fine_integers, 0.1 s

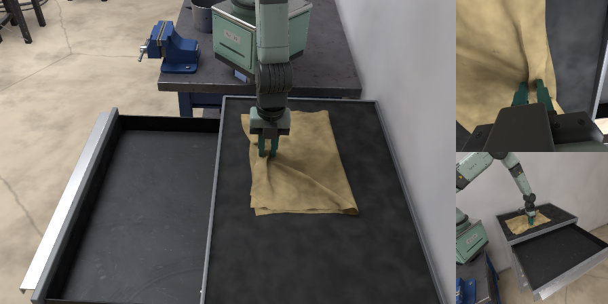R 369 -345 124, 0 0 -100, -70 -71 0, 20. Camera 885 -938 850, -55 48 -68, 67 75 0
36949,-34485,12375,-29036,11970,1,2047

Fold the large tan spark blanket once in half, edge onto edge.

36828,-34621,12325,-29037,11969,-6,1048
